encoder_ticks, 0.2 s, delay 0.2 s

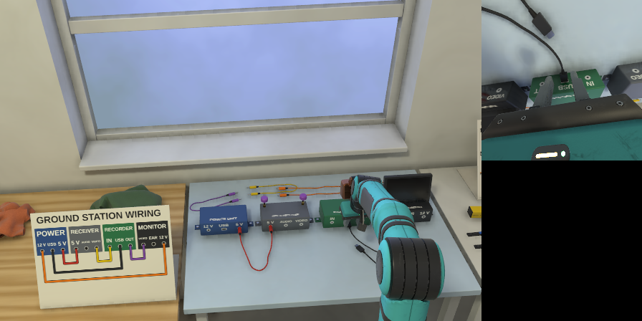R joints -20 5 113 7 43 -17, 697 247 60, 28 19 -94, -54 84 0, 34. Camera -575 39 1253, 72 36 -59, 42 -91 -3
1824,2107,3329,2124,2536,1850,34

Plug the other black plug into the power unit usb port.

1897,2048,3383,2264,2618,1394,31
